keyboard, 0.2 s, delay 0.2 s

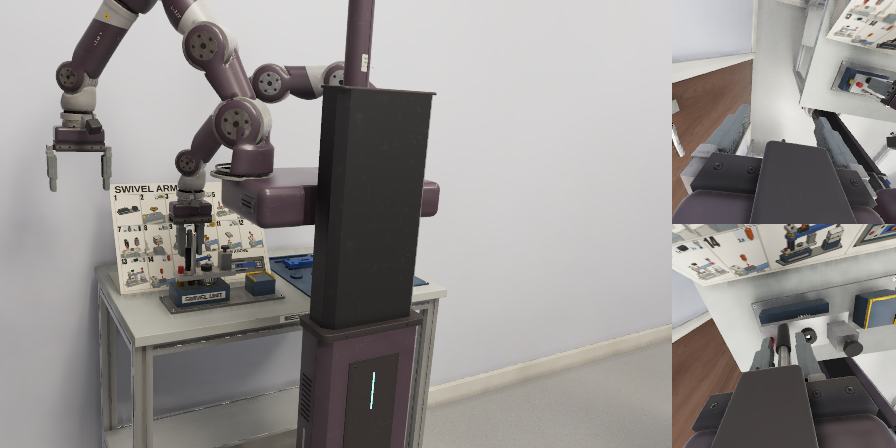R -338 420 1400, 0 100 0, 86 0 51, 33. L -533 239 1229, 0 100 0, 86 1 51, 94. Base. Camera 551, 2 23 97, 100 -7 0

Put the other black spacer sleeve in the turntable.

R> r9
